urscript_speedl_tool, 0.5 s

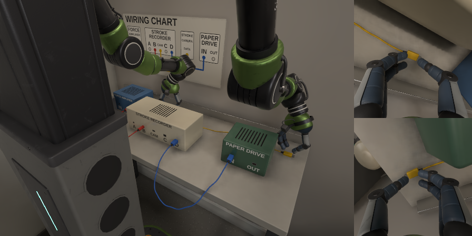R 416 524 633, 0 100 0, -57 0 82, 19, tips 0 -17 143, 12 19 145, -12 18 145. L -46 523 961, -3 100 -5, -96 -2 27, 20, tips 0 18 143, 12 -19 145, -12 -19 145. Base. Camera 561, -1 52 86, 100 2 0

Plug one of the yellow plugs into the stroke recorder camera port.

speedl(in_tool([0.000, 0.002, -0.001, 0.00, 0.00, 0.69]), a=5) # right
rq_move(199) # right
set_thumb([0.000, -0.010, 0.003]) # right
set_index([0.000, 0.005, 0.002]) # right
set_middle([0.000, 0.006, 0.003]) # right
speedl(in_tool([0.000, 0.000, 0.000, 0.03, -0.06, -0.70]), a=5) # left
rq_move(199) # left
set_thumb([0.000, 0.011, 0.005]) # left
set_index([0.000, -0.005, 0.003]) # left
set_middle([0.000, -0.007, 0.003]) # left
set_base([0.000, 0.000, 0.000])
